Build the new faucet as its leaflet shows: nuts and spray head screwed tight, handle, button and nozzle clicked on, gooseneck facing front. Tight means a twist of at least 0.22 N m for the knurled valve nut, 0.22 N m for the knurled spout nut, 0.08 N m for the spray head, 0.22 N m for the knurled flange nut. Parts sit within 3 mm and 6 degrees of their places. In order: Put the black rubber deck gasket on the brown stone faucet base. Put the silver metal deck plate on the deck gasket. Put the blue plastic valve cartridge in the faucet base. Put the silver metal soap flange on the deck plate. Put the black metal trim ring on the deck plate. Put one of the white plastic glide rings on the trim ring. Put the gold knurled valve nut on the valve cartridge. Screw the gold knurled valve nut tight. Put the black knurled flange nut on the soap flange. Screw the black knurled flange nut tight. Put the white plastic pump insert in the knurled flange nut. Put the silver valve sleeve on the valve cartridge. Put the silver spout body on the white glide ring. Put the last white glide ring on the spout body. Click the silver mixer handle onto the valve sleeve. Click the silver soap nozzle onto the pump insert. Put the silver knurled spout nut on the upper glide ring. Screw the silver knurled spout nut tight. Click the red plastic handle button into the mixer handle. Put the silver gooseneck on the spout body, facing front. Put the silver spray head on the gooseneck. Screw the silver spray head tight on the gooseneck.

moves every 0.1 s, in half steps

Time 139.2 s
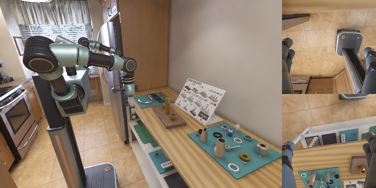C521 R485580410500600500474500597126t500425646i512574647m488574647e418504371 L446580588500600500525500403126t500575645i512426647m488426647e370498581

R497498499 L497498499
B503501495
B511502483
B522504467
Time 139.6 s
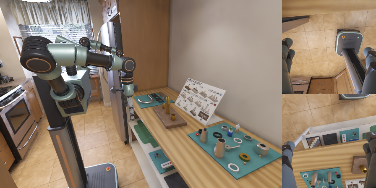C521 R484579407501600500477500597126t500425646i512574647m488574647e417504371 L451579586500600500522500402126t500575645i512426647m488426647e374498582

B532505451
B539507439
R507502501 L507502501 B544507431
B546507429
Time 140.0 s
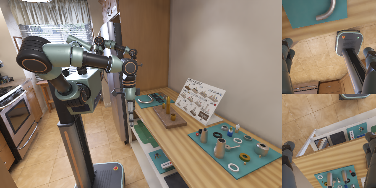C521 R487580397500600500492500600126t500425646i512574647m488574647e414504371 L482580579500600500507500400126t500575645i512426647m488426647e406498586

B545506430
B540506437
B533505447
B524504462
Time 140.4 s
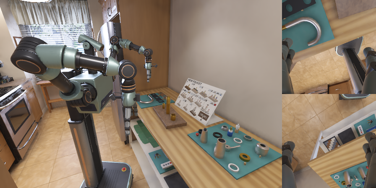C521 R488580383500600500511500599126t500425646i512574647m488574647e410504370 L515580562499600500489500401126t500575645i512426647m488426647e441498584

B513503478
hold
hold
hold
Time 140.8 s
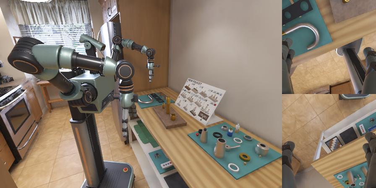C521 R486580380500600500514500599126t500425646i512574647m488574647e408504370 L521580558500600500485500401126t500575645i512426647m488426647e448498583

hold
hold
hold
hold
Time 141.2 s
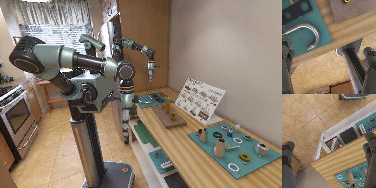C521 R487580380500600500514500599126t500425646i512574647m488574647e409504371 L521580558499600500485500401126t500575645i512426647m488426647e449498582

hold
hold
hold
hold
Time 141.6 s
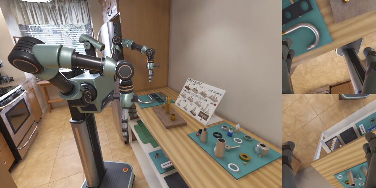C521 R486580380500600500514500599126t500425646i512574647m488574647e409504371 L521580559500600500485500401126t500575645i512426647m488426647e448498583

R500494500 L500494500
R498484501e503486501 L498484501e502486499
R496474500e502474499 L496474502e502474499
R496464500e504464498 L496464502e503464501
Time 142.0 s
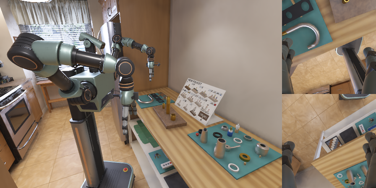C521 R486576380500600500514500599126t500425646i512574647m488574647e409501371 L521576559500600500485500401126t500575645i512426647m488426647e448496583

R498456501e503458501 L497458499e501458497
R498448501e502452506 L498448501e500454496
R498444501e501450508 L498444501e498452494
R498448501e500452504 L498448501e498454496
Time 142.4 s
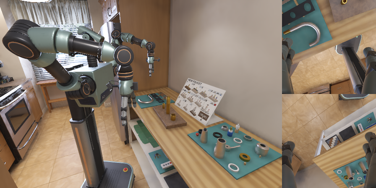C521 R486565380500600500514500599126t500425646i512574647m488574647e409491372 L521565558500600500485500401126t500575645i512426647m488426647e448486582

R498456501e503458501 L496456502e502458499
R498458501e502458499 L496458502e502458499
R498460501e502458499 L498460501e504458498
R496458502e502458499 L497458499e504458498
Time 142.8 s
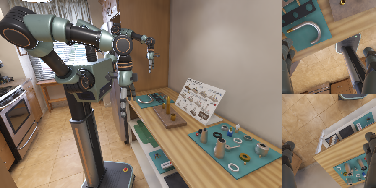C521 R486557380500600500514500599126t500425646i512574647m488574647e409483372 L521557559500600500485500401126t500575645i512426647m488426647e448478582

R496454502e501456502 L497454499e501456497
R497454499e501456502 L496454502e501456497
R497458499e502458499 L496458502e502458499
R498458501e502458499 L498456501e502458499
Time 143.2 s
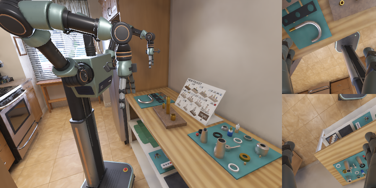C521 R486548380500600500514500599126t500425646i512574647m488574647e409474372 L521548559500600500485500401126t500575645i512426647m488426647e448469582

R498458501e503458501 L498458501e502458499
R498460501e502458499 L498460501e502458499
R496458502e502458499 L498458501e502458499
R496456502e501456502 L498456501e502456499
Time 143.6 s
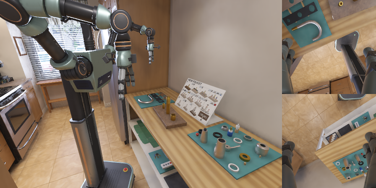C521 R486539380500600500514500599126t500425646i512574647m488574647e409465372 L521539559500600500485500401126t500575645i512426647m488426647e448460582

R496456500e503458501 L496456500e502458499
R497456499e502456499 L496456500e502456499
R498456501e503456501 L496456502e502456499
R498454501e503454501 L498456501e502456499
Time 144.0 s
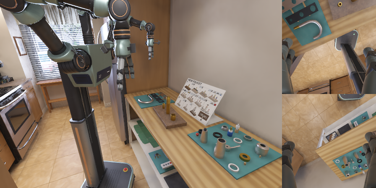C521 R486530380500600500514500599126t500425646i512574647m488574647e409456372 L521530558500600500485500401126t500575645i512426647m488426647e448451582

R498454501e501456502 L498456501e502456499
R496456502e503458501 L498456501e502458499
R496460502e502458499 L498458501e502458499
R496468500e504462494 L496466502e505460502
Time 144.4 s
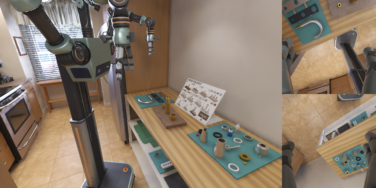C521 R486522380500600500514500599126t500425646i512574647m488574647e409447372 L521521559500600500485500401126t500575645i512426647m488426647e448442582

R497480499e504474494 L496480500e506472504
R497488499 L497490499
L498496501
hold
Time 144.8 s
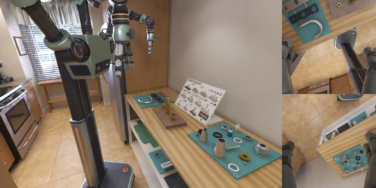C521 R486520380500600500514500599126t500425646i512574647m488574647e409444371 L521520558499600500485500401126t500575645i512426647m488426647e449438583

hold
R496498502
hold
hold
L499498498497498499500
